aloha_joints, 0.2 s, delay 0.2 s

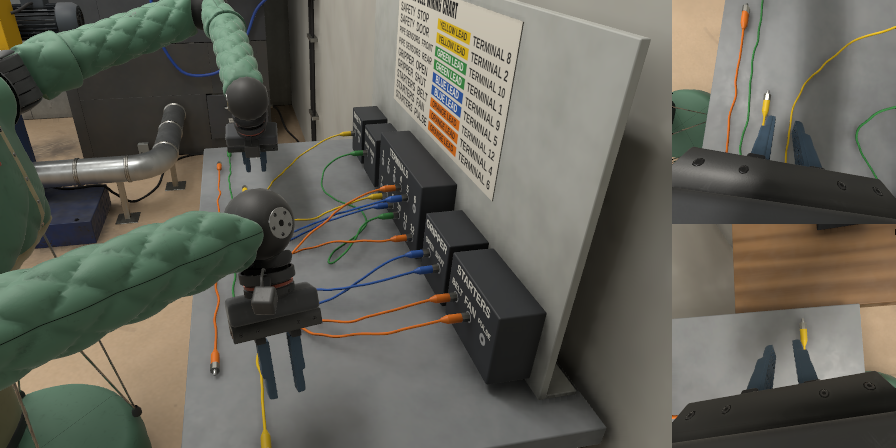R joints 105 69 -108 117 -109 97 -58, 692 -490 85, 11 -41 -91, -97 -25 -1, 25. L joints 107 41 -109 123 -88 102 -10, 625 186 90, 0 42 -91, 100 2 1, 25. Torso joints 580. Base. Camera 716 -966 600, 7 86 -51, 100 -9 0
[1.862, 0.716, -1.896, 2.144, -1.543, 1.772, -0.170, 0.22, 1.840, 1.212, -1.887, 2.036, -1.899, 1.692, -1.020, 0.23, 0.580, 0.000, 0.000, 0.000]

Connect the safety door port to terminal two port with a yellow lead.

[1.830, 0.775, -1.937, 2.204, -1.548, 1.752, -0.032, 0.22, 1.801, 1.256, -1.904, 2.052, -1.910, 1.712, -0.894, 0.23, 0.581, 0.000, 0.000, 0.000]
